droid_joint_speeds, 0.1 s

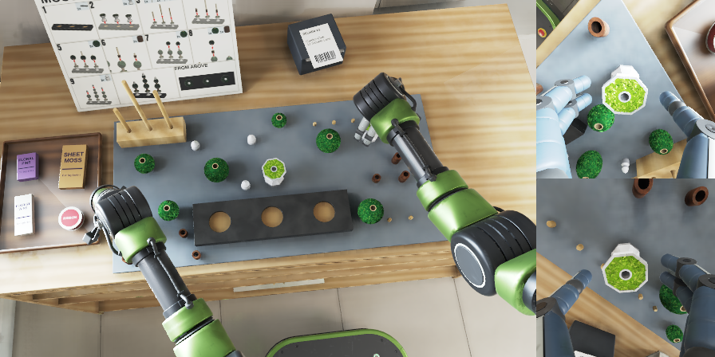R joints -17 35 46 -38 -62 -110, 689 -102 73, 0 0 -100, -76 65 0, 82, tips 0 -50 146, 12 49 147, -12 49 147. L joints 27 8 86 -15 -56 -156, 516 471 73, 0 0 -100, 69 73 0, 81, tips 0 50 145, 12 -49 147, -12 -49 147. Torso joints 716. Camera 230 193 1082, 33 -3 -94, -11 -99 -1

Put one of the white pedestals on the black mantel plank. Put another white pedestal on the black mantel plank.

[0.00, 0.00, 0.00, 0.00, 0.00, 0.00, 0.40, 0.000, 0.020, 0.000, 0.000, -0.014, 0.000, 0.000, -0.014, 0.000, 0.00, 0.00, 0.00, 0.00, 0.00, 0.00, 0.41, 0.000, -0.020, 0.000, 0.000, 0.018, 0.000, 0.000, 0.018, 0.000, 0.000]
